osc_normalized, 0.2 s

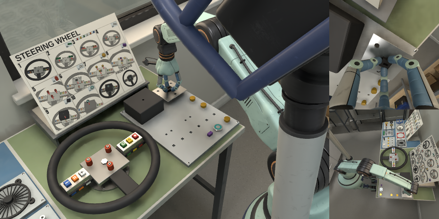R 583 -232 40, 0 0 -100, -9 -100 0, 19, tips 0 -15 145, 16 9 146, -16 9 146. Base. Camera -85 494 823, 51 -53 -68, -75 -66 -5

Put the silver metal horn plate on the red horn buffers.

[-0.002, 0.000, 0.063, 0.000, 0.000, 0.000, 0.95, 0.000, 0.000, 0.000, 0.000, 0.000, 0.000, 0.000, 0.000, 0.000, 0.000, 0.000, 0.000]
